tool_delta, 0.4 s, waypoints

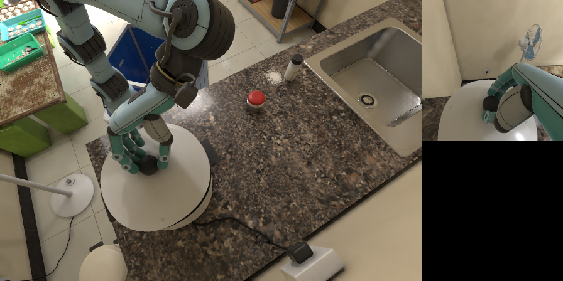R -135 380 123, 2 88 -47, -100 0 -6, 35, tips 18 31 147, 26 84 149, 4 84 150, -14 77 145, -33 80 130. Camera 649, -2 91 41, 100 3 0

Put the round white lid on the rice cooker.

R491498513498498499485t505540484i499475492m501484494r500500500l500500500
